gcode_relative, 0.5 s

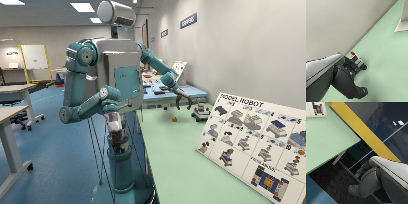R 345 -328 102, 0 0 -100, 71 -70 0, 15, tips 15 26 124, 15 68 125, 7 44 74. L 378 252 104, 0 0 -100, -79 -61 0, 49, tips 15 -15 124, 24 -79 125, 6 -79 125. Base. Camera 825 -777 458, -54 80 -27, 84 55 -4

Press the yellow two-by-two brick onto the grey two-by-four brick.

T1 G91 G1 X0.0 Y0.0 Z0.0 A0.0 B0.0 C0.0 S14.1
T2 G91 G1 X-56.7 Y-3.9 Z-46.9 A-0.5 B-0.3 C-0.7 S49.1
